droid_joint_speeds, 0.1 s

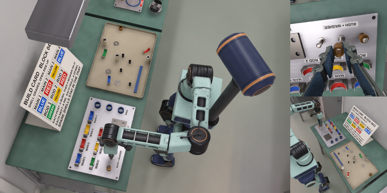R joints -99 75 -85 98 -104 -84 173, 352 393 115, -2 -1 -100, -16 99 -1, 23. Torso joints 430. Base. Camera 256 789 1641, 0 -43 -90, -97 -21 10

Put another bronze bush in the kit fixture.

[-0.03, 0.24, -0.12, -0.01, 0.22, -0.15, 0.01, 1.00, -0.002, 0.000, 0.000, 0.00]
